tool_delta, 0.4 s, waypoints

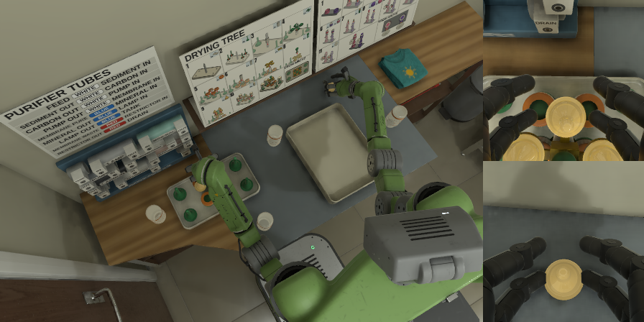R 387 1369 835, -41 71 57, 81 0 59, 29, tips 18 -22 147, 18 22 147, -18 24 147, -18 -24 147. L -147 1224 402, -20 91 37, 88 0 47, 52, tips 18 34 147, 18 -34 146, -18 -33 146, -18 34 146. Base. Camera 1397, 0 95 33, 100 1 0

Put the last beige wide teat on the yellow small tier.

R522495474498500502501t500500500i500500500m500499500r500504499 L509501483t500500500i500500500m500500500r500500500 B500500500
